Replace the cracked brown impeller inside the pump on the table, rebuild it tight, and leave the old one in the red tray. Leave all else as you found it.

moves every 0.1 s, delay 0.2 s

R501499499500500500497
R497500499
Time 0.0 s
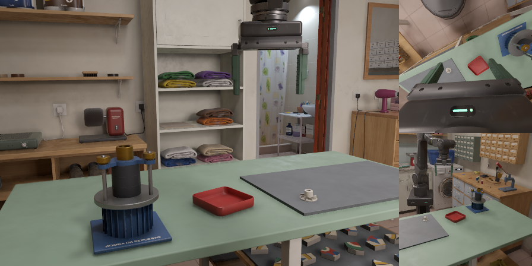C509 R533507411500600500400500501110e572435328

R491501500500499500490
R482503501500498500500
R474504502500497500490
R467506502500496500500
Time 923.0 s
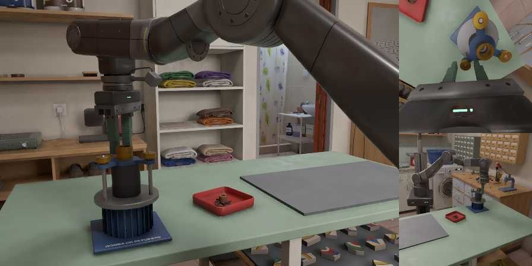C509 R457538429500600501480501402040e519477359

hold
hold
hold
R502499499
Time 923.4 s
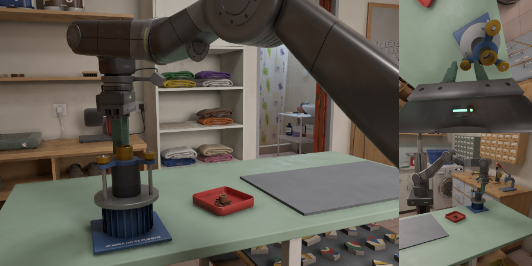C509 R457538429500600500496500400040e519477359

hold
hold
hold
R501499499500500500496
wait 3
R501498498500500500496
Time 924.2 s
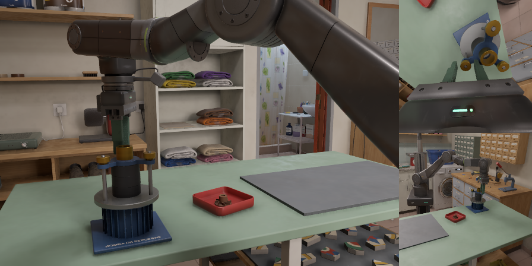C509 R457538429500600500496500400040e519477359

hold
R501499499500500501496
hold
R501499499500500500496
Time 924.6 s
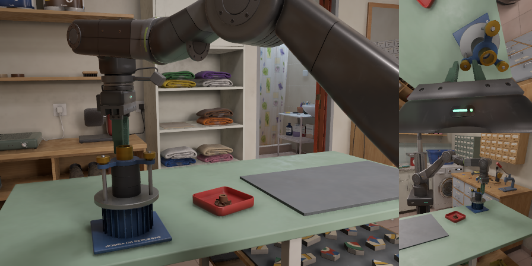C509 R457538429500600500496500400032e519477359

hold
R501499499501500500496
hold
R501498499500500500500
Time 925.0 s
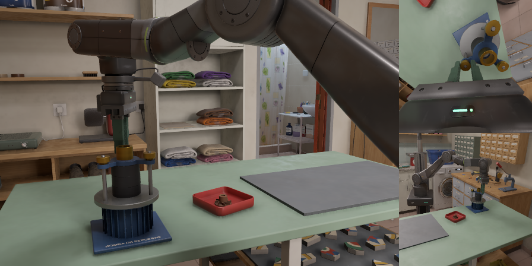C509 R457538429499600500496500400024e519477359

hold
hold
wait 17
R501499499500508500500
R501499499500523500500
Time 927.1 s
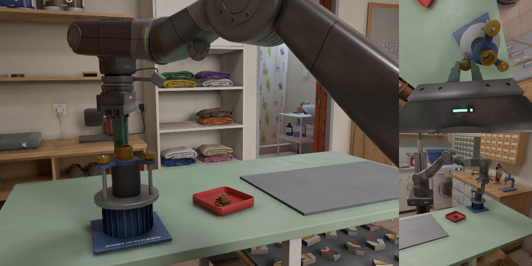C509 R457538429499600500496500400024e519477359

R501499499500534500500
R501499499500538500500
R501499499500539500500
R501499499500539500500
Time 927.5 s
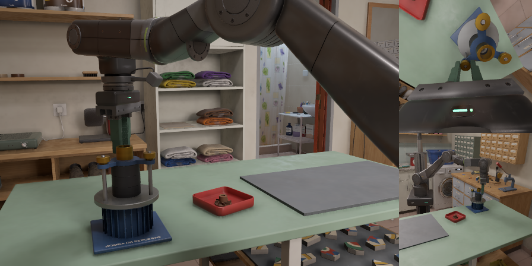C509 R457538429500600501459500409024e519477359

R501499499500539500500
R501499499500538500500
R501499499500538500500
R501499499501539500500
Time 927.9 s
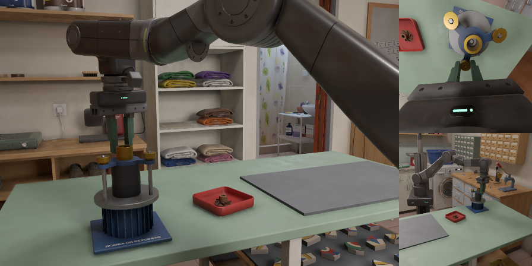C509 R457538429500600501418500442024e519477359

R501499499501539500500
R501499499500538500500
R502499499500538500500
R502499499500539500500
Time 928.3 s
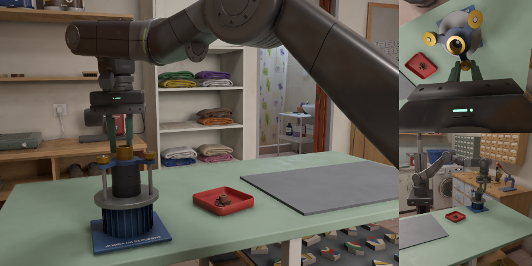C509 R457538429501600501400501506024e519477359

R501499499500539500500
R501499499501538500500
R501499499501538500500
R501499499500539500500
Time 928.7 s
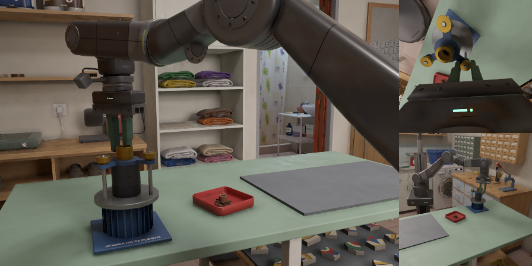C509 R458538429501600500421501561024e518478359

R501499499500539500500
R501499499500539500500
R501499499500538500500
R501499499500531500500
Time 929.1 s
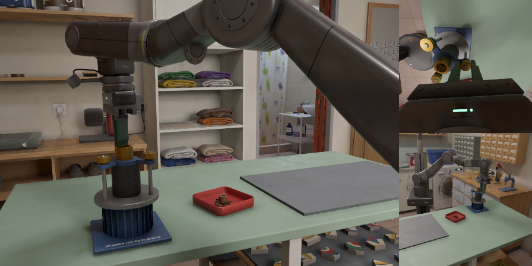C509 R458538429501600500462501592024e518478360

R501499499500516500500
hold
hold
R501499499500500500516
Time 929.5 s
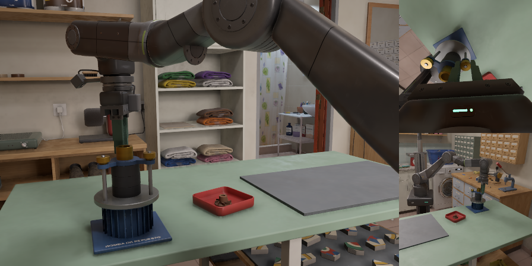C509 R458538429501600499505501600024e518478360

hold
hold
hold
hold
hold
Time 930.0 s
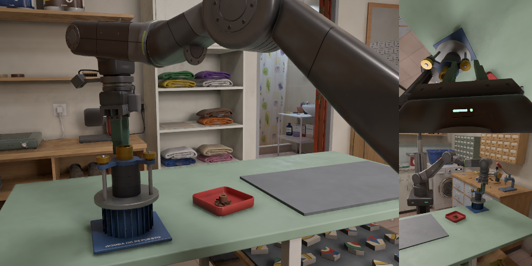C509 R458538429501600499505501600040e518479360

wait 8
R501499499500494500500
R501499499500482500500
R501499499500473500500
R502499498500470500500
R502499498500470500500
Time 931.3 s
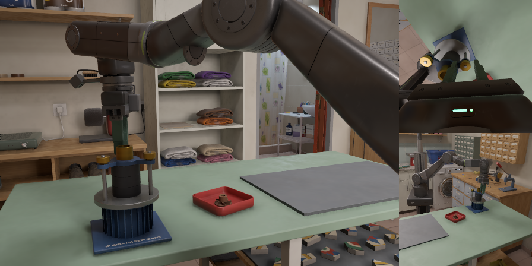C509 R458538429502600499492501600040e518479360

R501498499500471500500
R501498500500471500500
R501499499500470501500
R501499499500470501500
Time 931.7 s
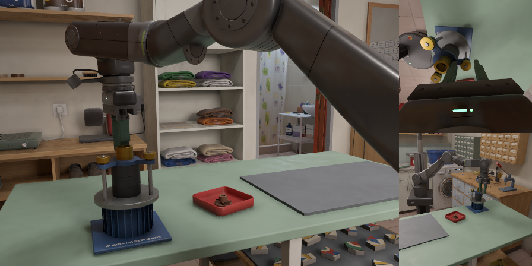C509 R458538429502600500448501586040e518478360

R502499499500470500500
R502499499500470500500
R501499499500470500500
R501498499500470500500
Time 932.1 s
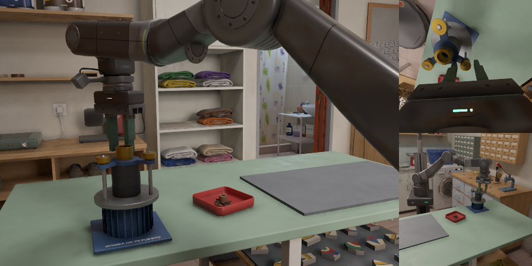C509 R458538429501600500412501548040e519477359

R501499499500470500500
R501499499500471500500
R501499499500471500500
R501499498501470500500
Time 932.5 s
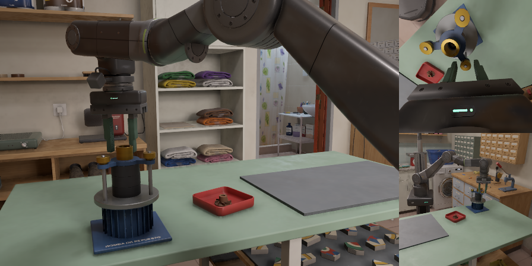C509 R458538429501600501400501509040e519477359

R501499498501470500500
R501498499500470500500
R501498500500470500500
R501499500500470500500
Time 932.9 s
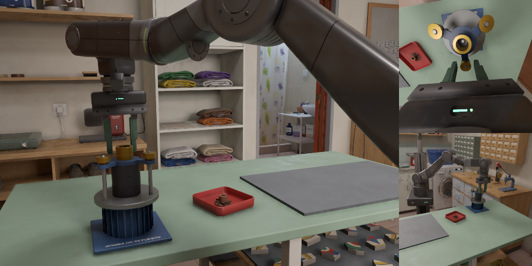C509 R457538429500600502409501458040e519477359

R501499499500470500500
R501499499500471500500
R501498498500471500500
R501499498500470500500
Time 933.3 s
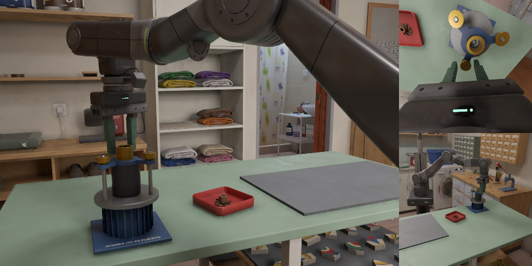C509 R457538429500600501433501425040e519477359

R500499499500470500500
R501499499500470500500
R501499499500476500500
R501498499500488500500
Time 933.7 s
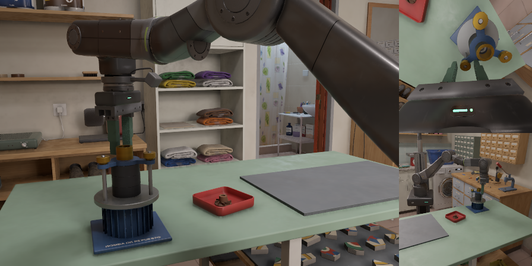C509 R457538429499600501473501404040e519476359

hold
hold
hold
hold
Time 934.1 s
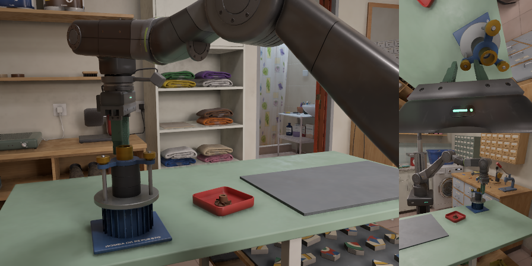C509 R457538429499600501495500400040e519477359

hold
hold
R501499499500500500496
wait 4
R501499499500500500496
hold
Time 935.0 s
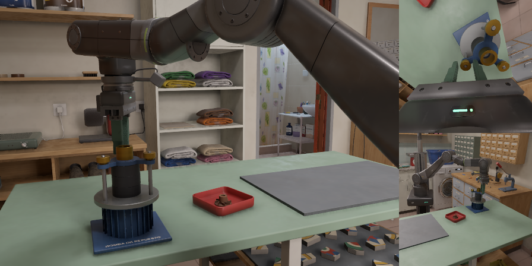C509 R457538429499600500495500400036e519477359

R501499499500500501496
hold
R501498499501500500496
hold
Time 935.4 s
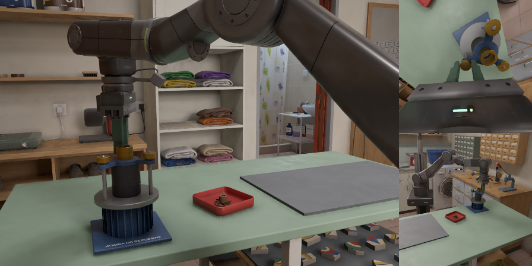C509 R457538429499600500495500400028e519477359

R501499499500500500496
hold
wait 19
R501499499500508500500
R501499499500523500500
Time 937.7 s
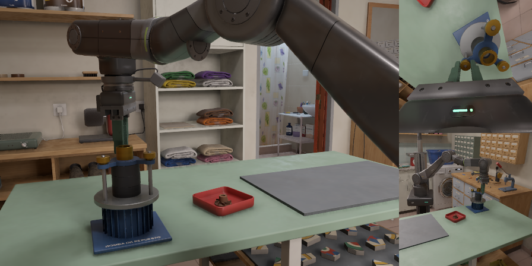C509 R457538429499600501495501400024e519476359

R501499499500535500500
R501499499500538500500
R501499499500538500500
R501499499500539500500
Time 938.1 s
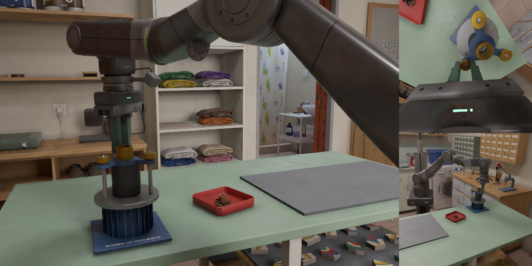C509 R457538429500600501451501413024e519477359

R501499499500539500500
R501499499500538500500
R501499499500538500500
R501499499500539500500
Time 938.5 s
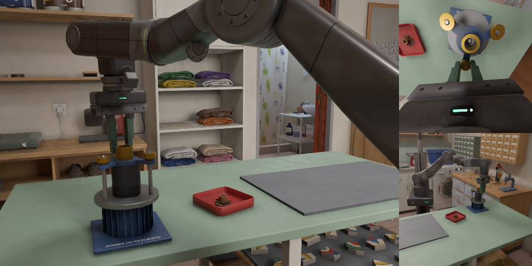C509 R457538429500600501411501455024e519477359

R502499499501539500500
R502499499501538500500
R502499499500538500500
R502499499500539500500
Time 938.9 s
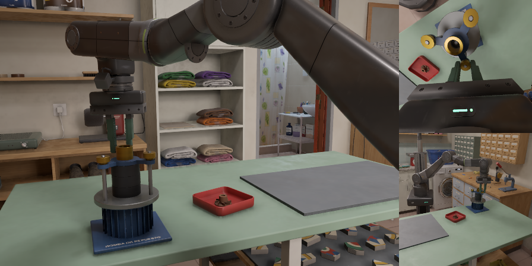C509 R458538429501600501401501513024e519477359

R501499499500539500500
R501499499500539500500
R501499499500538500500
R501499499500538500500
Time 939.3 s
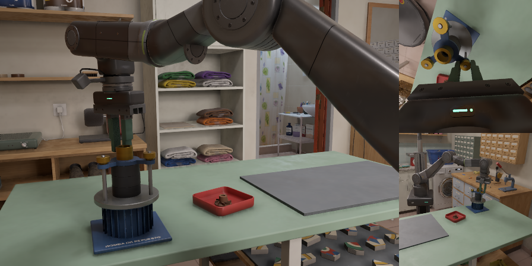C509 R458538429501600500421501561024e518478359

R501499499500539500500
R501499499500539500500
R501499499500538500500
R501499499500531500500
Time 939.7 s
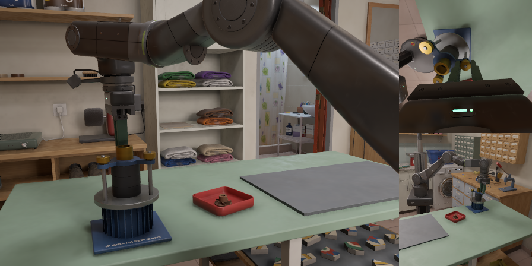C509 R458538429501600500469501595024e518478360

R501499499501516500500
hold
hold
R501499499500500500516
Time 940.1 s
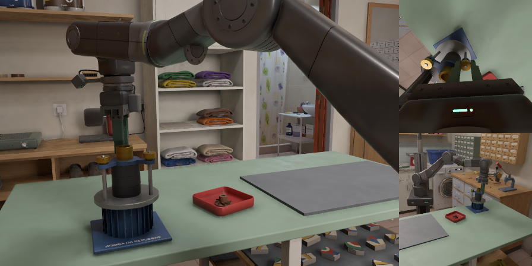C509 R458538429501600499505501600024e518478360

hold
hold
hold
hold
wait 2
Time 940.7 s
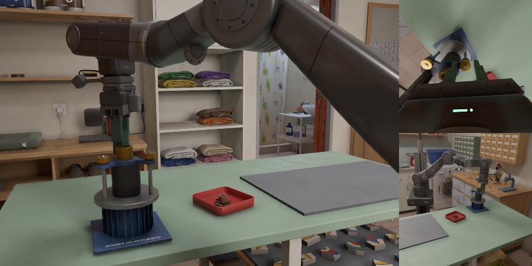C509 R458538429501600499505501600040e518478360

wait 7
R501499499500494500500
R501499499500482500500
R501499499500473500500
R501499498500470500500
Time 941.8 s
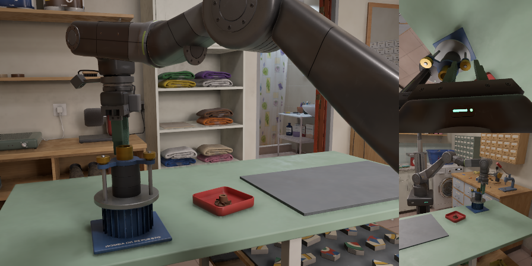C509 R458538429502600499492501600040e518478360

R501499498500470500500
R502498499500471500500
R502498499500471500500
R501499499500470501500
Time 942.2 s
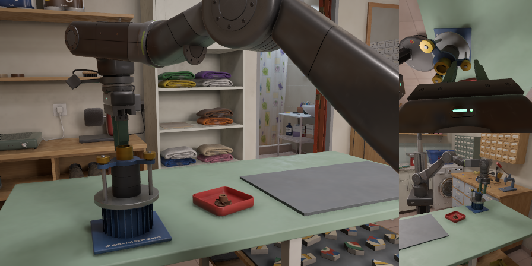C509 R458538429502600500453501589040e518478360

R500499499500470501500
R501499499500470500500
R501499499500470500500
R501499499500470500500
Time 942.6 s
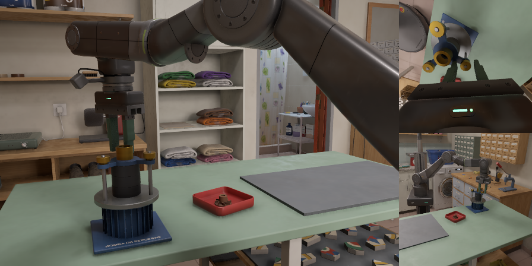C509 R458538429501600501415501553040e519478359

R501499499500470500500
R501499499500470500500
R501498499500471500500
R502498499500471500500
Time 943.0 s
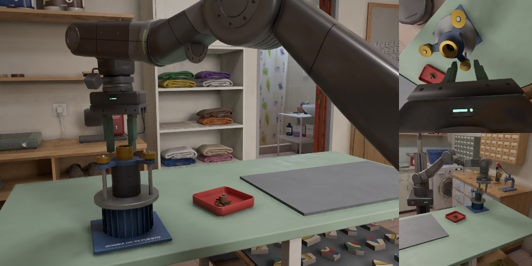C509 R457538429501600501401501515040e519477359

R502499499501470500500
R501499499501470500500
R500498499500470500500
R501499499500470500500
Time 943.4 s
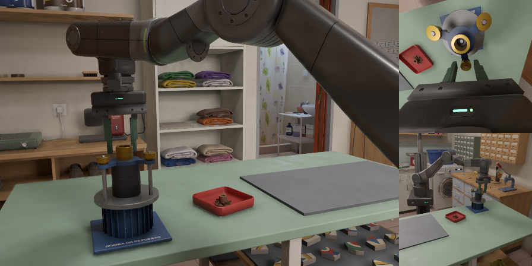C509 R457538429500600502407501464040e519477359

R501499500500470500500
R501498499500470500500
R501499499500471500500
R501499499500471500500
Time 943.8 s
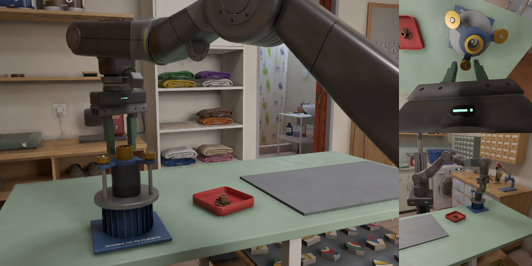C509 R457538429500600501433501426040e519477359

R501499499500470500500
R501499498500470500500
R501499498500470500500
R501499499500476500500
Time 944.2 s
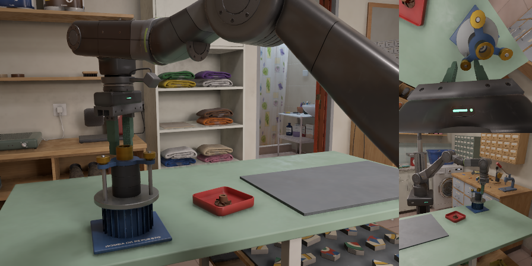C509 R457538429499600501473501404040e519476359

R501499499500488500500
hold
hold
hold
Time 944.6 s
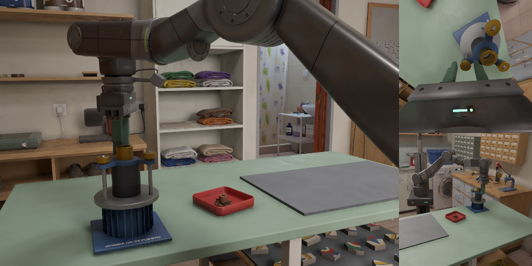C509 R457538429499600501495501400040e519477359

hold
hold
hold
R501499499500500500496
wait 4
R502498499500500500496
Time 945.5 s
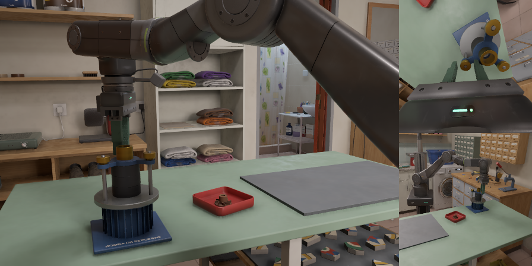C509 R457538429499600500495500400036e519477359

hold
R501499499500500501496
hold
R501499499501500500496
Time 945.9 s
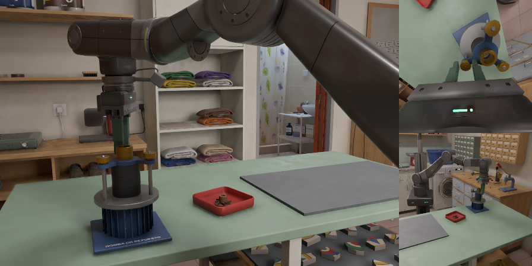C509 R457538429499600500495500400028e520476359

hold
R501499499500500500496
hold
hold
hold
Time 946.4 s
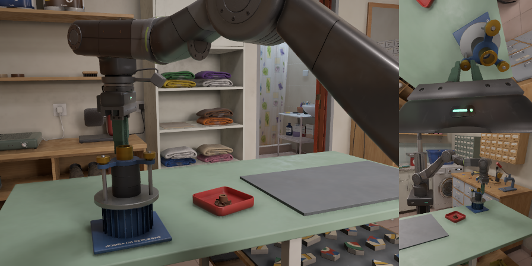C509 R457538429499600501495501400024e520476359

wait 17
R501499499500507500500
R501499499500522500500
R501499499500533500500
R501499499500537500500
R501499499500537500500
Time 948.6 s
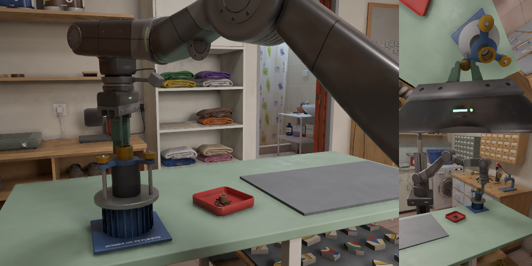C509 R457538429499600501473501404024e519476359

R501499499500536500500
R501499499500537500500
R501499499500537500500
R501499499500536500500
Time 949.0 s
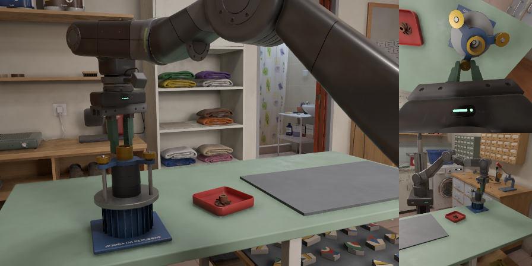C509 R457538429500600501420501439024e519477359

R501499499500537500500
R501499499500537500500
R501499499500536500500
R501499499500537500500
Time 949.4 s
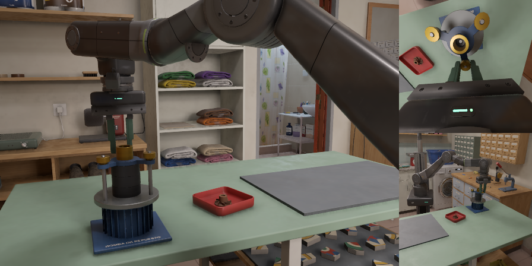C509 R457538429501600501400501492024e519477359

R502499498500537500500
R502499498501536500500
R502499498500536500500
R501499499500537500500
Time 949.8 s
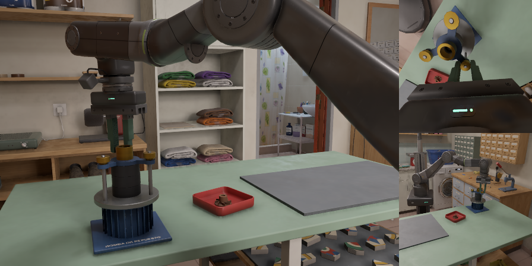C509 R458538429501600501412501547024e519477359

R501499499500537500500
R501499499500537500500
R501499499500537500500
R501499499500536500500
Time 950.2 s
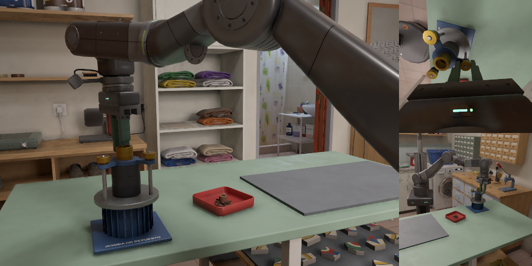C509 R458538429501600500445501583024e518478359

R501499499500529500500
R501499499500515500500
hold
hold
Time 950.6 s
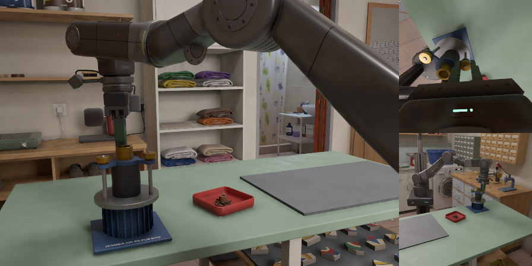C509 R458539429501600500490501599024e518478360

R501499499500500500516
hold
hold
hold
hold
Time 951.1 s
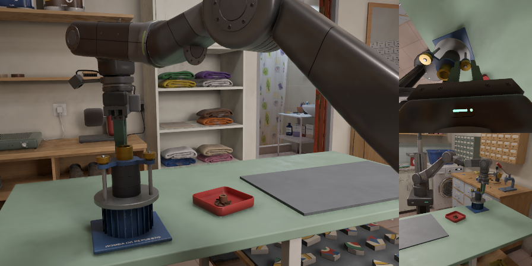C509 R458539429501600500490501600040e518478360

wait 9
R502498498501500501496
hold
hold
R501499499500500501500
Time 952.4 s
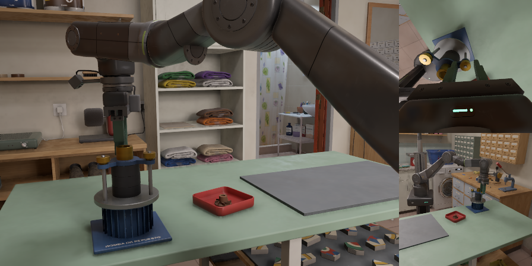C509 R458538429501600500490500600040e519477359

hold
hold
hold
hold
